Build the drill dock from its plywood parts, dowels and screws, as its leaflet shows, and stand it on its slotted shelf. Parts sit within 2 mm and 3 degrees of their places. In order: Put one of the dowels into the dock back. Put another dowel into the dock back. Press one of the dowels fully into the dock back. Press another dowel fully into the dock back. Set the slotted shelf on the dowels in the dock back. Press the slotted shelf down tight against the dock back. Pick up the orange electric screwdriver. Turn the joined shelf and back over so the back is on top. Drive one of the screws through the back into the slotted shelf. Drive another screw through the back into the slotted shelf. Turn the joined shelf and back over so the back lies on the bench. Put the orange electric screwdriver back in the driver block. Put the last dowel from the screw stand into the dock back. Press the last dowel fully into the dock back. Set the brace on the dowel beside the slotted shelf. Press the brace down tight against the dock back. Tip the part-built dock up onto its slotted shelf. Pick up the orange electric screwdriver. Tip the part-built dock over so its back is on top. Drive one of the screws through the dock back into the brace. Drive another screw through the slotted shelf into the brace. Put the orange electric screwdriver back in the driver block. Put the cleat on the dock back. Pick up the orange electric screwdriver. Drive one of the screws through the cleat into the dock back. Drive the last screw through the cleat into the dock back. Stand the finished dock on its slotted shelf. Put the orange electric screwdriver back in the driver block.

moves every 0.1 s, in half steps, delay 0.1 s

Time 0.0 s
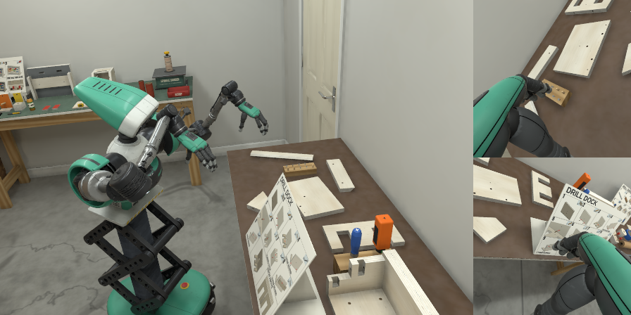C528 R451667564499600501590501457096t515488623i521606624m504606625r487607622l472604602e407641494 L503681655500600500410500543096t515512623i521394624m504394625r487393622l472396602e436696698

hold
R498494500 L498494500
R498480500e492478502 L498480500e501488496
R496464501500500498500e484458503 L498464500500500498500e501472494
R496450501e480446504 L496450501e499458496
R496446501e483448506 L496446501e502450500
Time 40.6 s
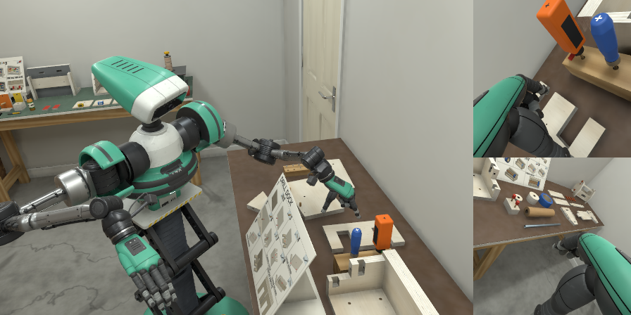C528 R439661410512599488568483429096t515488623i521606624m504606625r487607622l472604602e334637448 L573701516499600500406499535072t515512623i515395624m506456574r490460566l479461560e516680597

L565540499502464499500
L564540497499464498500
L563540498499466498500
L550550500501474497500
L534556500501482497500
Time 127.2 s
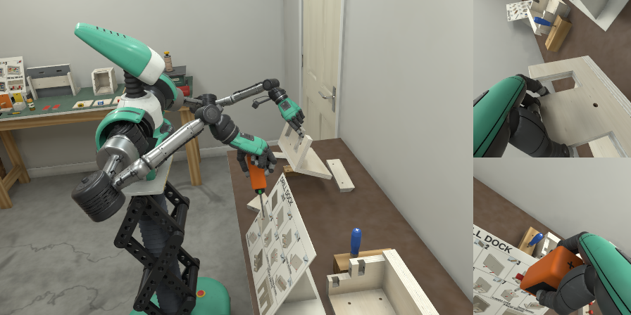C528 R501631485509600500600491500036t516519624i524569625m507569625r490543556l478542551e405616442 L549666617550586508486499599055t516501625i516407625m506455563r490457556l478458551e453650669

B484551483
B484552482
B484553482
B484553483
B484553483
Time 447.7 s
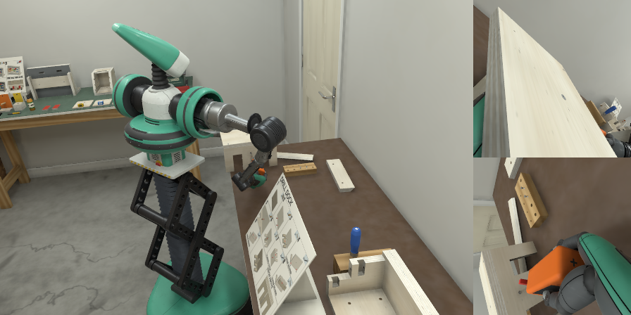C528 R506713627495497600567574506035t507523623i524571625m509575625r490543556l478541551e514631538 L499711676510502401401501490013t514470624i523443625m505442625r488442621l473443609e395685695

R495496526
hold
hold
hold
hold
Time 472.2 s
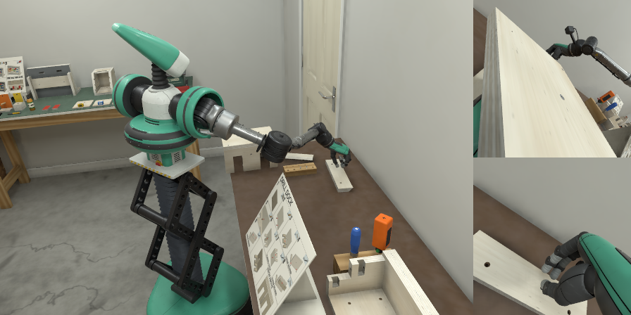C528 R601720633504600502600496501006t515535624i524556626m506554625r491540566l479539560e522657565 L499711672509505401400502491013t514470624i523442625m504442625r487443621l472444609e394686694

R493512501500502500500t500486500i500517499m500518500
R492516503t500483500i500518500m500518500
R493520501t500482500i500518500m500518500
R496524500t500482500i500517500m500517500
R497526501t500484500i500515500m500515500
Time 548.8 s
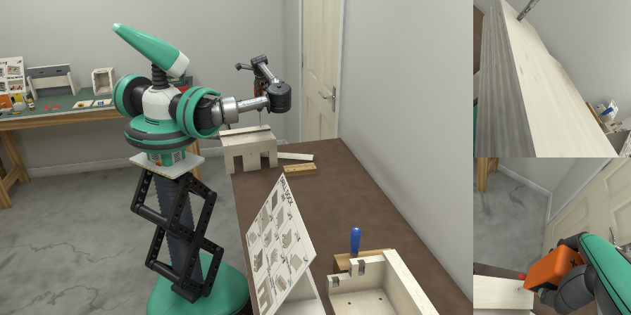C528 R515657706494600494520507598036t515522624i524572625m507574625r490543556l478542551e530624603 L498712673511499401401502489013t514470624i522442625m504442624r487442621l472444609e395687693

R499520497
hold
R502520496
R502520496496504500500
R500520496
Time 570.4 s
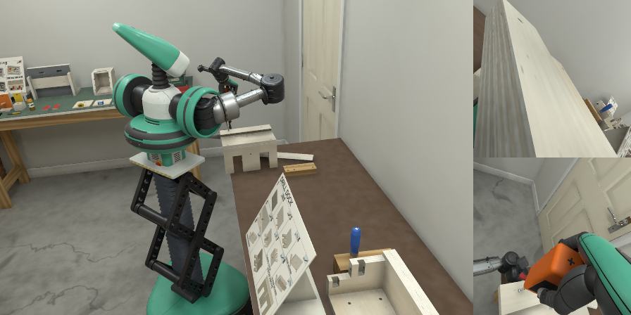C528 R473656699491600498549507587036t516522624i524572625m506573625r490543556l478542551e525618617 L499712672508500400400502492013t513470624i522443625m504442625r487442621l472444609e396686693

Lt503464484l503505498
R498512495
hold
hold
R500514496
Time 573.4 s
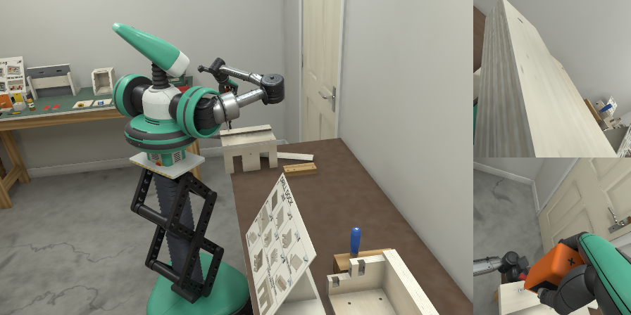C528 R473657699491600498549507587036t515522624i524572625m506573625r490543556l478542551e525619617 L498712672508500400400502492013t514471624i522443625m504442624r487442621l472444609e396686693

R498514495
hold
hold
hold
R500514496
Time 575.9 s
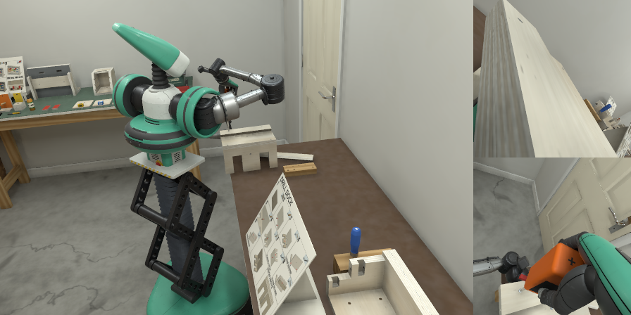C528 R473657699491600498549507587036t515522624i524572625m506574625r490543556l478542551e525619617 L498712672508500400400502492013t514471624i522443625m503443625r487442621l471444609e396686693

hold
R500514496t509534488m499479493
hold
hold
hold
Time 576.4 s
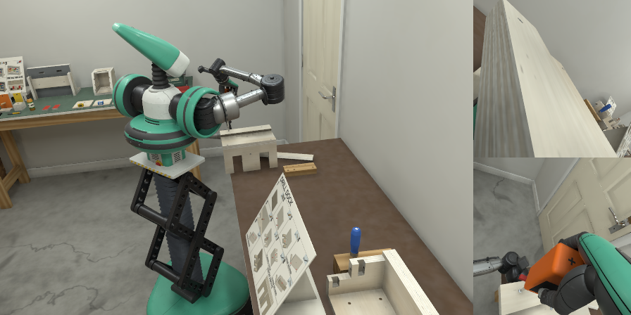C528 R474657699491600498549507587036t515522624i524572625m507574625r490543556l478542551e525619617 L498712672508499400400502492013t514471624i522443625m503443625r487442621l472444609e396686693

R498514495
hold
hold
hold
hold
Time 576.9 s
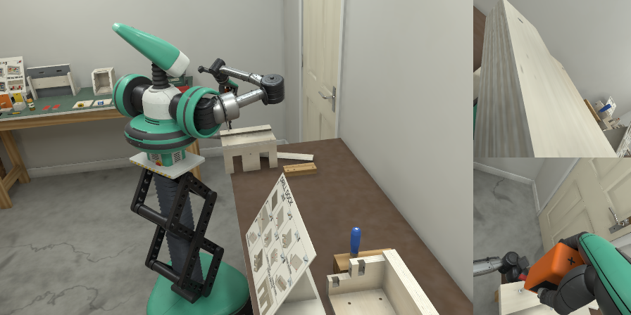C528 R473657699491600498549507587036t515522624i524572625m507574625r490543556l478542551e525619617 L498712672508499400400502492013t514471624i522443625m503443625r487442621l472444609e396686693

hold
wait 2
R498516495
hold
R498518495
hold
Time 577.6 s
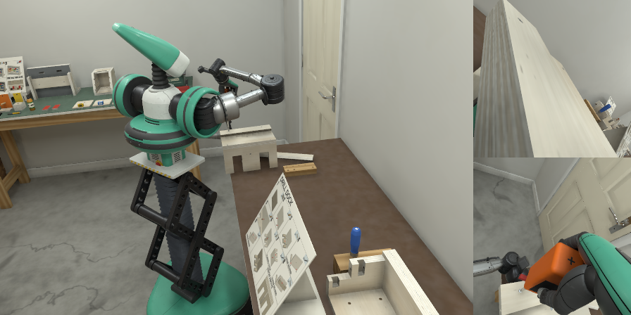C528 R473658700491600498549507587036t516522624i524572625m507574625r490543556l478542551e525619617 L498712672508499400400502492013t514471624i522443625m503443625r487442621l472444609e396686693

hold
hold
Lt503463483l502506498
hold
hold
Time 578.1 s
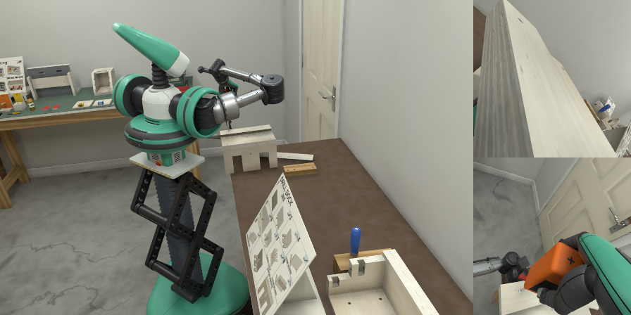C528 R473658700491600498549507587036t516522624i524572625m507573625r490543556l478542551e525619617 L498712672508499400400502492013t514471624i522443625m503443624r487442621l472444609e396686693

R498516495
hold
hold
hold
R499516493
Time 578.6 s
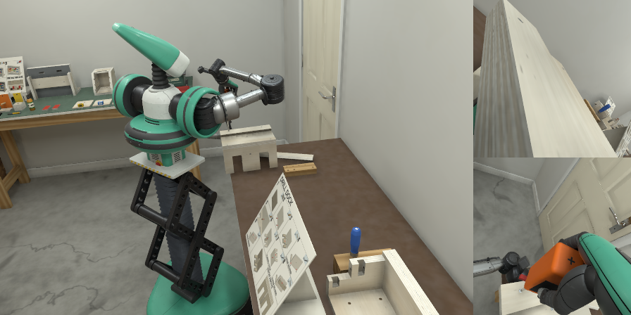C528 R473658700491600498549507587036t515522624i524572625m507574625r490543556l478542551e525619617 L498711672507499400400502493013t514471624i522443625m503443624r487442621l472445609e396686693

hold
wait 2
R498516495498502499500
hold
R498518495
hold
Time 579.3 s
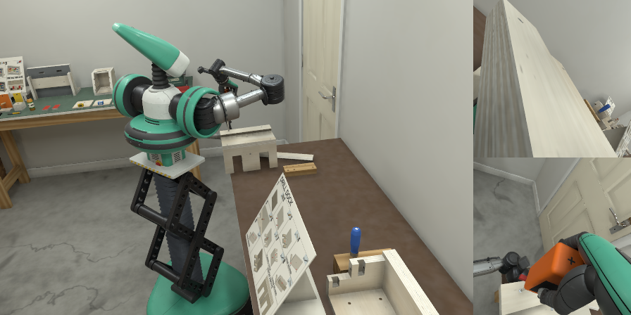C528 R473658700491600498548506587036t515522624i524572625m507574625r490543556l478542551e525619617 L498711672507499400400502493013t514471624i522443625m503443624r487442621l472444609e396686693

hold
hold
hold
hold
R498504495
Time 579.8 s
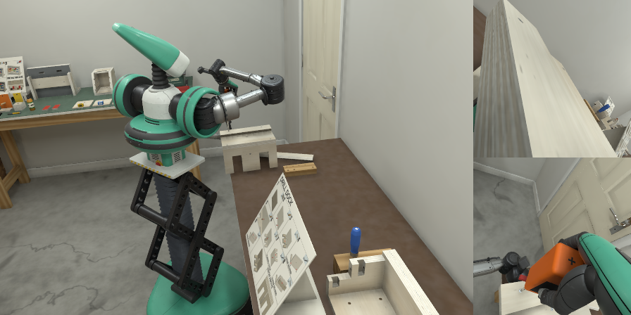C528 R473658700491600498548506587036t514522624i524572625m507574625r490543556l478542551e525619617 L498711672507498400400503493013t514471624i522443625m503443624r487442621l472444609e397686693

R497492497
R498480499
R499470502
R497460503
R499450502t499535488m499483493 L499496502509498504500
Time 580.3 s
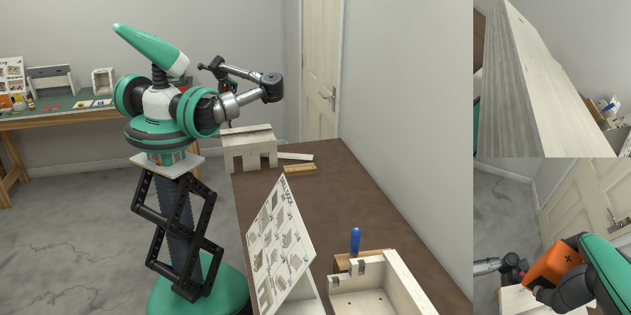C528 R473653700491600497549507587035t523522624i523573625m506571625r490543556l478542551e524617618 L499711672508503400400502492013t513471624i522443625m503443624r487443621l471445609e395686693

R513442491501502498500 L499498502
R531440475501504498500t497534488 L500498500
R555462451502504501500
R575488433502504501500t496534488
R583502424502506501500
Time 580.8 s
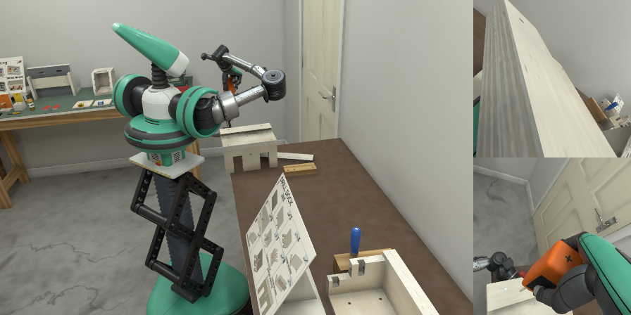C528 R482642693491600498551506586035t522522624i523573625m505571625r490543556l478542551e526613611 L499711672509505401400502491013t513471624i522443625m503443624r487443621l472445609e394686694

R583502424500508500500t496534488
R581502423501510498500
R579504424501512498500
R578506421500516500500t497534488
R578506421500520500500
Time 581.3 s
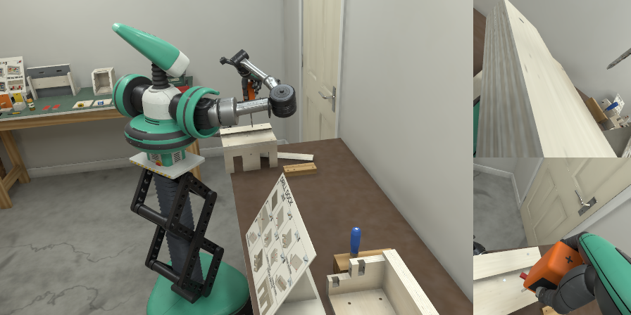C528 R505644673492600501559504581036t518522624i523573625m505572625r490543556l478542551e531619582 L499711672509506401400502491013t513471624i522443625m503443624r487443621l472445609e394686694

R577508418501524498500
R575508418503526499500
R574508419502528501500
R574508419500528500500
R575510418501530498500
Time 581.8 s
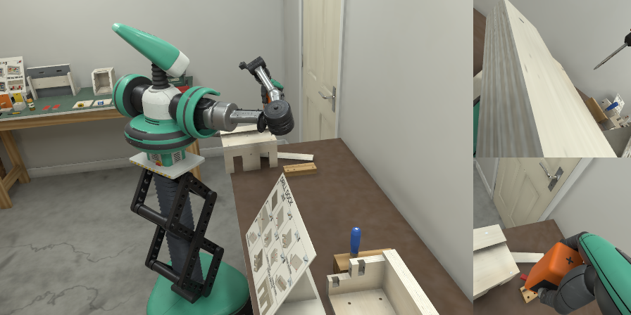C528 R526646651492600505576503565036t515522624i523573625m505573625r490543556l478542551e525623554 L499711672509506401400502491013t513471624i522443625m503443624r487443621l472445609e394686694

R573510417501530498500
R573510417501528498500
R573510417501528498500e455512444
R572512419500528500500
R572514419502528501500
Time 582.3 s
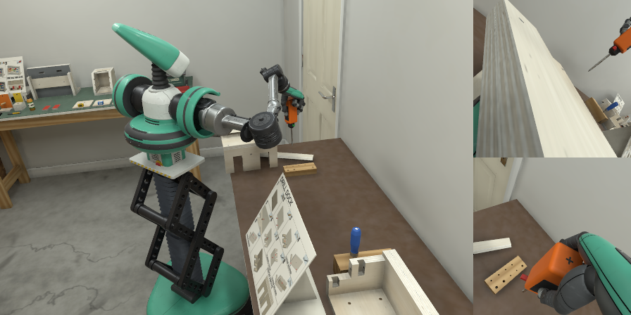C528 R546650629495600508591502542036t515522624i523573625m505573625r490543556l478542551e512626535 L499711672509506401400502491013t513471624i522443625m503443624r487443621l472445609e394686694

R571516416501528498500 Lt504463483i498516493r500502500
R571516416501528498500
R570516418501526498500e471504478
R570516420501526498500e477508483
R565516424501524498500e482504487
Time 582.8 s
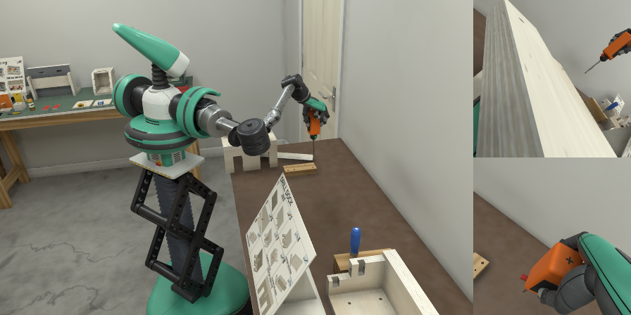C528 R567655607497599511598501518036t515522624i523573625m505573625r490543556l478542551e502627527 L499711672509506401400502491013t513471624i522443625m503443624r487442622l472445609e394686694

R558514432501522498500e488498492
R541510448501518498500e492502494 Lr500503499
R528504467501512498500
R514500484
hold
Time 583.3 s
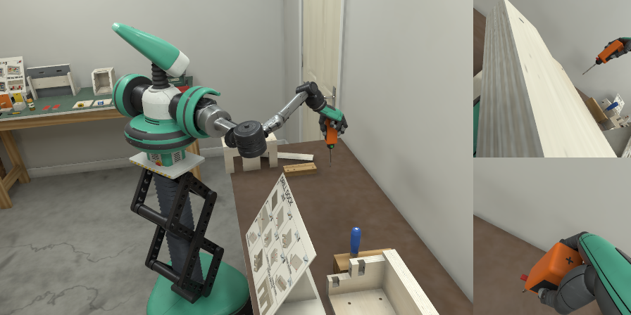C528 R579659593499599512600501501036t514522624i523573625m505573625r490543556l478542551e499627525 L499711672509506401400502491013t513471624i522443625m503443624r487443622l472445609e394686694

hold
hold
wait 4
L501496494507500503500
L501492487514500504500r501504499l501505498
L502490481518500504500
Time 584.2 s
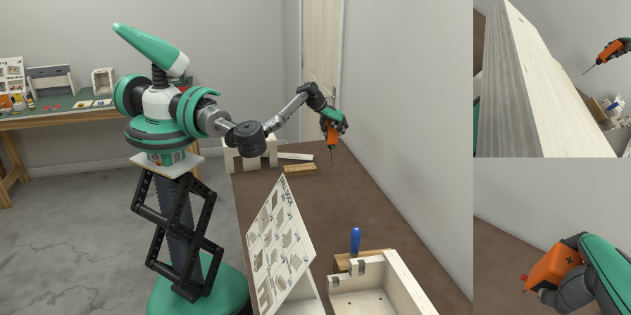C528 R579659594500599512600500501036t514522624i523573625m505573625r490543556l478542551e499627525 L499711672509507401400502491013t513471624i522443625m503443624r487443622l472445609e394686694

L503490479520500505500
L504490477519500506500
L504492477519500506500
Rt501533489m501480493 L503492479518500504500
L502494481518500504500
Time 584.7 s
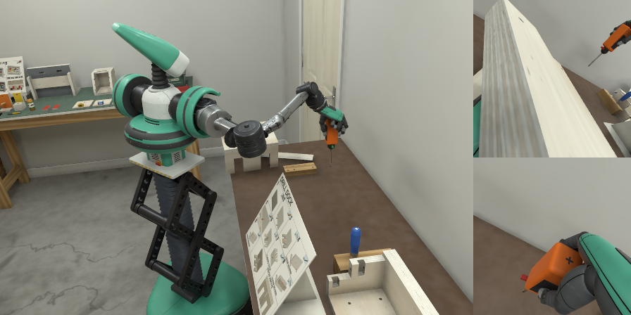C528 R579659594500599512600500501036t514522624i523573625m505573625r490543556l478542551e499627525 L500709667509523403400501491013t513471624i521443625m503443624r487443622l471445609e390685698

L502494481517500506500
L502496481517500506500e497486521
L502496481518500504500e499486522
L502498481518500504500e501486518
L502498481518500504500e503484517
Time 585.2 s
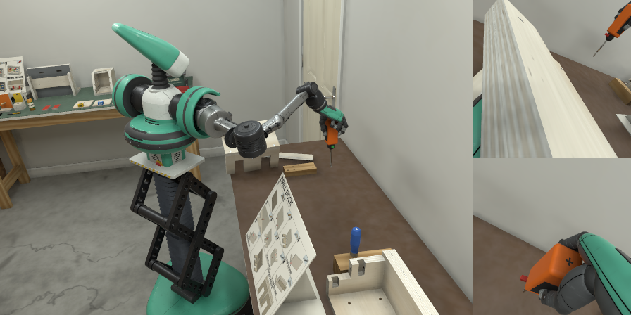C528 R579659594500599512600500501036t513522624i523572625m507573625r490543556l478542551e499627525 L501709662509538408400500491013t513471624i521443625m503443624r487443622l471445608e388682702

Rt504534488m499480492 L501500483518500504500e503484517
L501500483517500506500e506484516
L501500483517500506500e506484516
L501502483516498503500e507482514
L501502483516498503500e509482515
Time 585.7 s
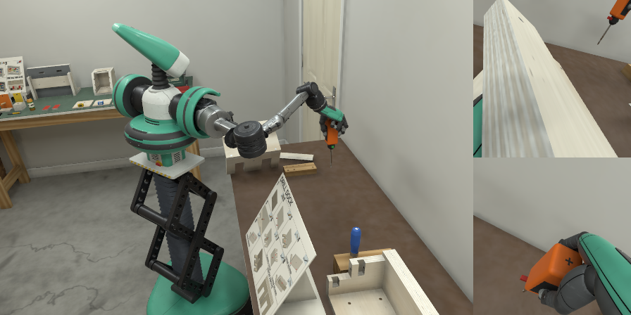C528 R579659593500599512600500501036t513521624i523572625m506573625r490543556l478542551e499628525 L501709657507553415400499491013t513471624i521443625m503443624r487443622l471446608e390679706

L500502485518500504500e511482514
R499498502 L500504485515500505500e512484512
R499496502 L500504485515498505500e513484510
L500504485516498503500e512484508
L500506487516500503500e514488504
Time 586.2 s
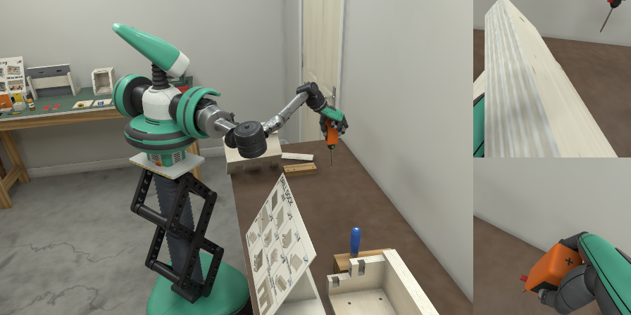C528 R579659593500599512600500501036t514521624i523572625m506573625r490543556l478542551e499628525 L502710653506565424400498491013t513471624i521443625m503443624r487443622l472446608e393674709

Rt505534488 L499506488514500504500e514490504
L499504488512498503500e510494502
L499504493512498503500e509496500
L498504495510498502500i499517493r500505498l501504499
L497504497507498503500
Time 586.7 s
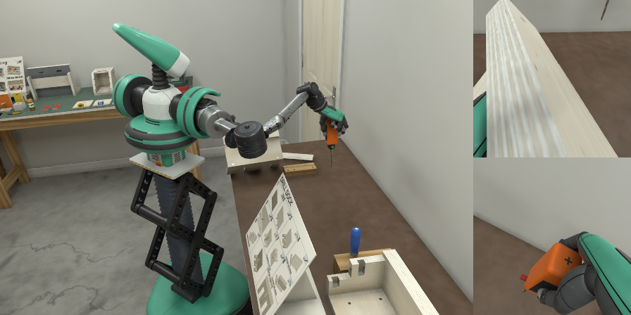C528 R579659593499599512600500501036t515521624i523572625m506573625r490543556l478542551e499628525 L502711649505574433400498491013t514471624i522442625m503443624r487443622l472446608e396672710

L499504497505498502500
L499502497504500502500
L498500499504500502500i497516494l500503499
L498500499504498502500
hold
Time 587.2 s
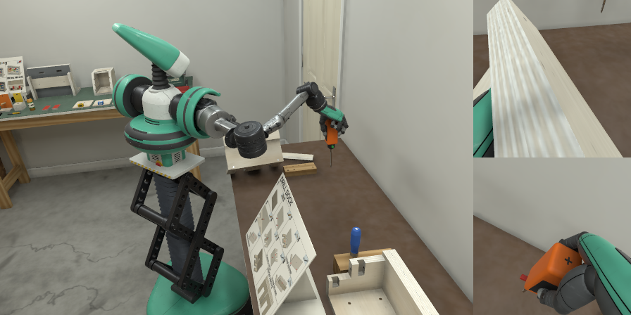C528 R579659593500599512600500501036t515521624i523572625m506573625r490543556l478542551e499628525 L502712647504579439400498491013t514471624i524442626m503443624r486444621l472446608e398671709

hold
L498498504499500502500
hold
hold
L499498497504498502500i496517492
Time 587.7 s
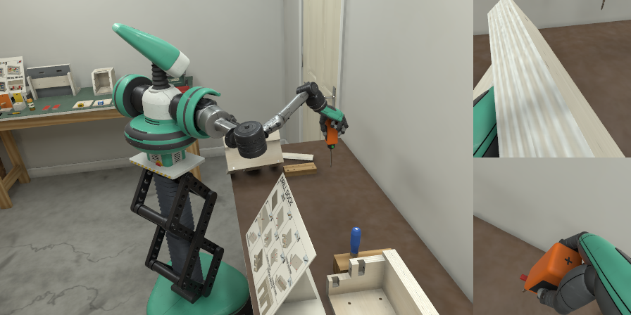C528 R579659593500599512600500501036t515521624i523572625m506573625r490543556l478542551e499628525 L502712647504580440400498491013t514471624i524442626m503443624r486444621l472446608e398671709

L501502494510498502500
L501504489514500504500
L502502486514500504500t503463483i499519492r501504499l499502500
L502500486516500503500
L502498486516500503500
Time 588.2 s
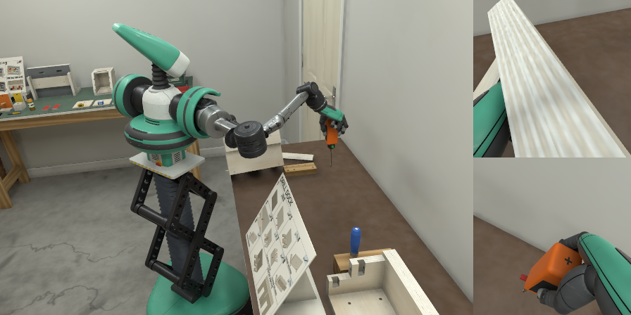C528 R579659594499599512600500501036t515521624i523572625m506573625r490543556l478542551e499628525 L503715645502585448401496490013t513471624i519442626m503443624r486444621l471447608e401671708

L502500486514498502500i501520491r501505498l500500499
L500500485514500502500
L500502485516500503500t504463483i503522490
L502502486516500503500l500502500
L501504487516500503500
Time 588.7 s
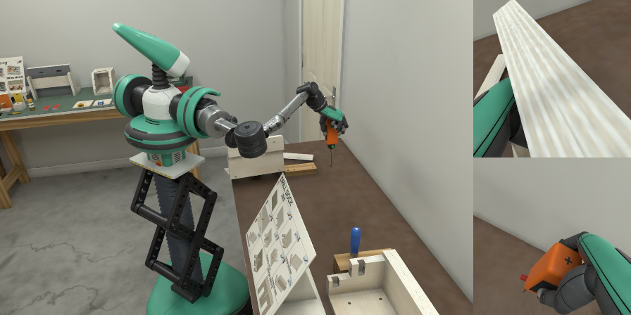C528 R579659594499599512600500501036t515521624i523572625m506573625r490543556l478542551e499628525 L503717642500592462401495489013t512470624i517442625m503443625r487444621l470447608e407671705

L501504487516500503500i499519492r501504499l501502500
L501504487516500503500i498517492l501501500e523492488
L499506488516500503500e521492488
L501504489516500503500e520494485
L501504487516500503500e520494485
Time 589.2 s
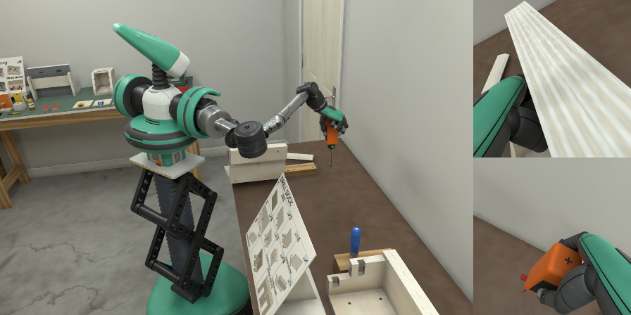C528 R579659594499599512600500501036t515521624i523572625m506573625r490543556l478542551e499628525 L504721639497597477401494488013t512470624i523441626m503443625r487444622l470446609e413669701

L501506489514500502500e520496485
L500506491514500502500e516498485
L500504491513500501500t505463483r501505498l502501500
L499504493510500502500e507506484
L498506495508500501500
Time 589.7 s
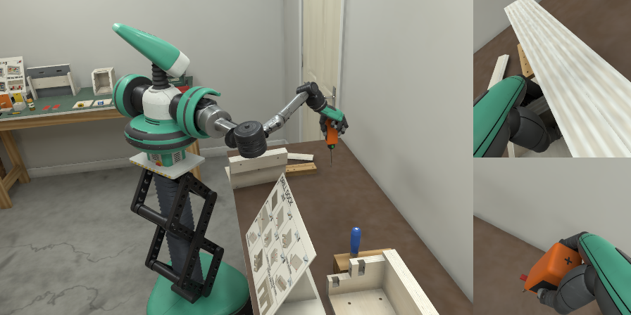C528 R579659594500599512600500501036t515521624i523572625m506573625r490543556l478542551e499627525 L505723636495599491401494487013t512471624i523442625m503443624r487444622l471446609e419669696

L498508495507500503500e499516484
L499508493505500502500e498518481
L497510492505500502500e497516483
Le498510490
hold
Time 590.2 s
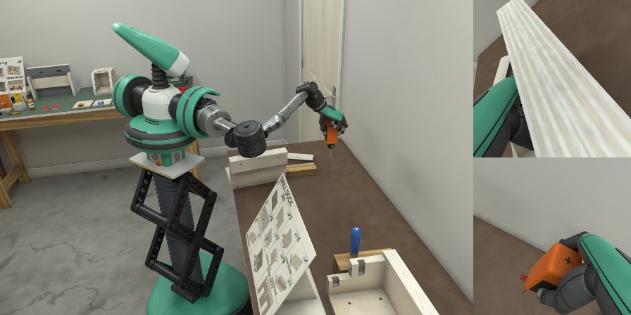C528 R579658594500599512600500502036t515521624i523572625m506573625r490543556l478542551e499627525 L505724636495600498401494486013t512471624i523442625m503443624r487444622l472446609e419672692

hold
hold
Lt507462483i497517494
hold
L497506497499500502500
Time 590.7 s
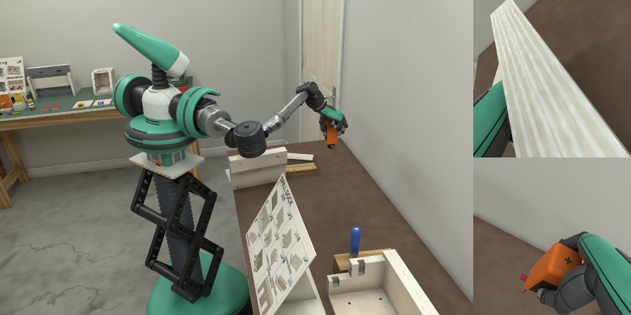C528 R579659594500599512600500501036t515521624i523572625m506573625r490543556l478542551e499628525 L505724636494600498401494486013t512470624i522442625m503443625r487444622l472446609e419673691

L498504499497500501500i499519492l500501499
hold
L497504501497500501500
Li495517493l500502499
L496502498497500501500
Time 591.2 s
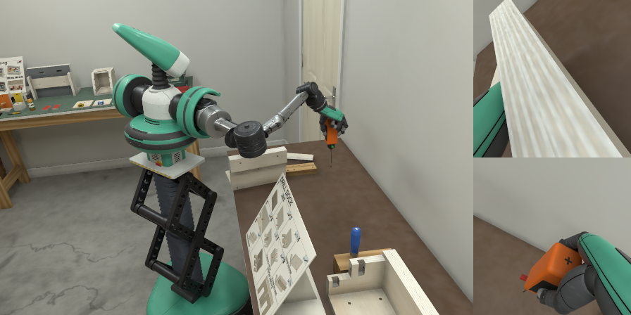C528 R579659594500599512600500501036t515521624i523572625m506573625r490543556l478542551e499628525 L505725636495600496401494486013t514471624i525442626m503443625r487445622l472447608e418673692

L496500498497500501500
L496500500497500501500i498519492l501501500
L497500501497500501500
L497500501496500500500
hold
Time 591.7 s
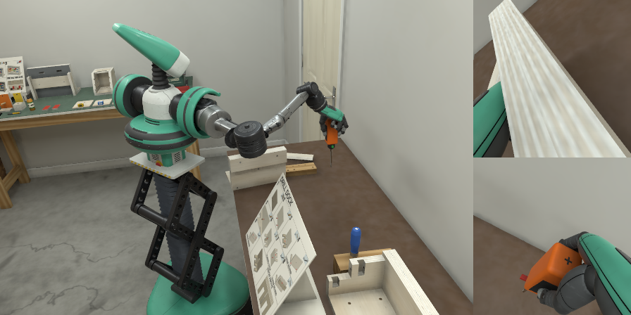C528 R579659594499599512600500501036t515521624i523572625m506573625r490543556l478542551e499628525 L505725636495600493401494487013t513470624i522442626m503443625r487444622l471447609e417673692

L497500503
L497500503497498501500
hold
L497500503498500499500
hold
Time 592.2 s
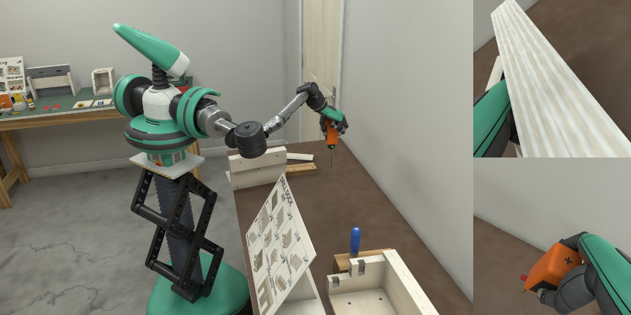C528 R579659593499599512600500501036t515521624i523572625m506573625r490543556l478542551e499628525 L505725636495599491401494487013t514470624i522442626m503443625r487444622l472447609e416674693

hold
Rt503535488i499487497 L497506501t503476492i499512496m501505498r500503499
Lt500496499i500502499m500501499r500501500l500501500
Lt500501500i500499500m500499500r500499500l500499500
Lt500501500i500499500m500499500r500498500l500498500
Lt500501500i500498500m500498500r500498500l500498500
Lt500502500i500498500m500497500r500497500l500497500
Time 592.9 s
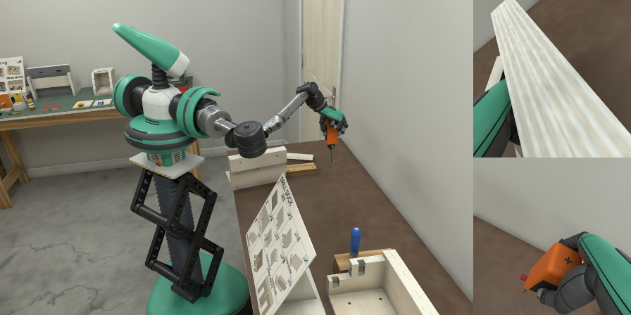C528 R579659594500599512600500501036t515521624i524572625m506573625r490543556l478542551e499628525 L505725636495599491401494488017t514473625i522440626m503441625r487443622l472446609e416674693

L497500501t500505499i499492499m500492500r500490500l500493500
Lt501509499i499487499m500487500r500487500l499484501
Lt501511500i499485500m500485501r501485500l500479501
Lt501507501r500488500
Li500496500l501491499
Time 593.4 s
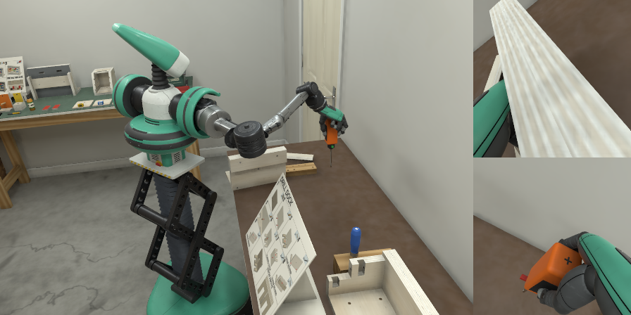C528 R579659594500599512600500501036t515521624i524572625m506573625r490543556l478542551e499628525 L504726636495599491401494487039t514481624i521426625m503427625r487429622l471429610e416674693

Lm501498500
hold
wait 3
L499498502
L498492504
L499484508
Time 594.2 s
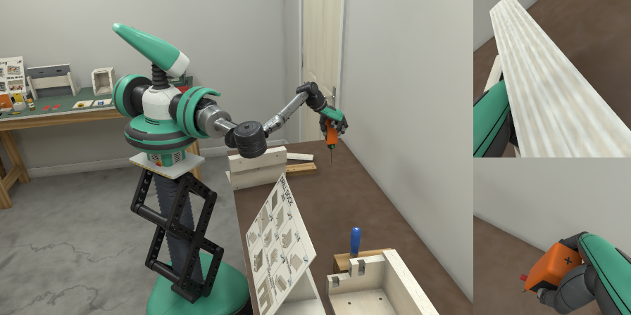C528 R579659594500599512600500501036t515521624i524572625m506573625r490543556l478542551e499628525 L504726636495599491401494487047t515484625i521422625m504422625r487421622l472420609e416674693

L498474510498500499500
L499464511
L500452509
L502436510e512472517
L501416512
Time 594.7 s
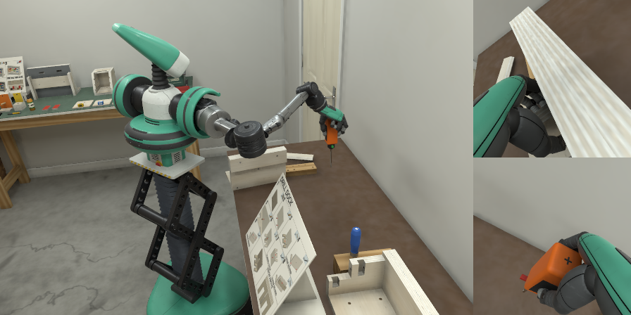C528 R579659594500599512600500501036t515521624i524572625m506573625r490543556l478542551e499628525 L504718639496599490401494487047t515484625i521422625m504422625r487421622l472420609e416672696

L503408512
L504412511
L503424508
L501444507
L500464504
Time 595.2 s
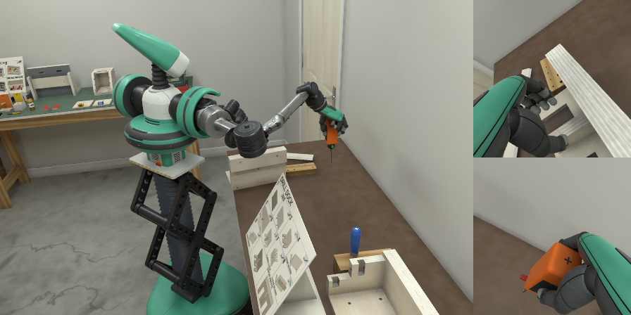C528 R579659594500599512600500501036t515521624i524572625m506573625r490543556l478542551e499628525 L505696642496599490401494487047t515484625i521422625m504422625r487421622l472420609e420664700

L499484502
hold
hold
L497480507
L494462519
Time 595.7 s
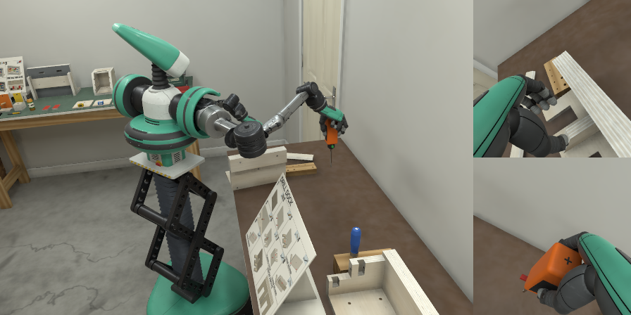C528 R579659594500599512600500501036t515521624i524572625m506573625r490543556l478542551e499628525 L505691642496599490401494487047t515484625i521422625m504422625r487421622l472420609e420662700

L481452537503496499500
L467452553503492499500e474480539
L454458567503488499500e459484547
L445468578503484497500e444492549
L439474580503482497500e436496548
